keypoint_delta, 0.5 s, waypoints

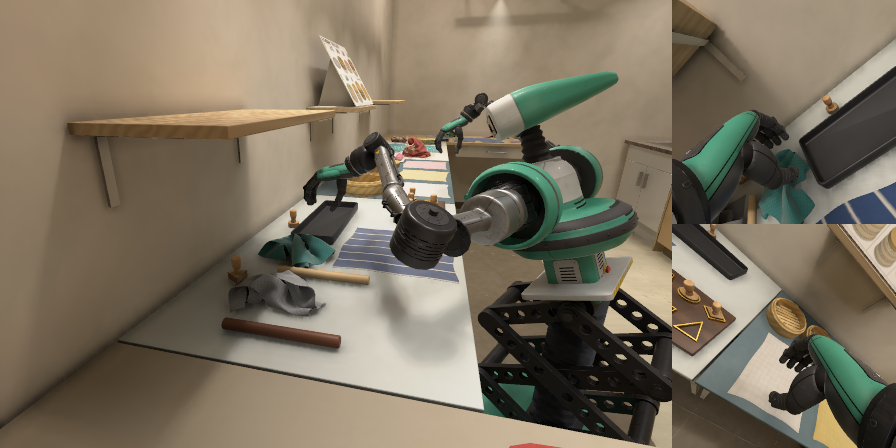R 462 213 1533, -1 100 0, -98 -1 20, 47, tips 15 16 125, 21 78 125, 4 78 125, -12 78 122, -28 80 109. L -35 281 981, -26 96 9, 90 28 -33, 43, tips 15 -18 125, 21 -76 126, 4 -76 125, -13 -77 121, -27 -78 109. Base. Camera 406, 0 33 94, 100 0 0

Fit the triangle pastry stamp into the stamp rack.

R500500500504500499495500501t500500500m500500500r500501500l501499500 L381519353502500501502505445t500499500i500501500m500500500r500500500l499500500 B500500500
